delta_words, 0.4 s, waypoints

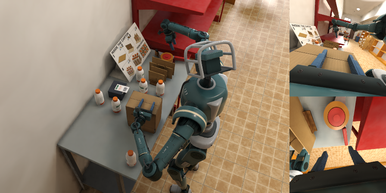R 216 1375 1627, 36 93 -10, 27 0 96, 66. L 6 1327 1022, 34 2 94, 94 0 -34, 66. Base. Camera 2432, -1 78 63, 100 1 0

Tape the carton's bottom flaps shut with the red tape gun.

R left 1 down 1 away 1 tipaway 0 L left 3 down 6 near 27 tipaway 0 open 1 B507477499
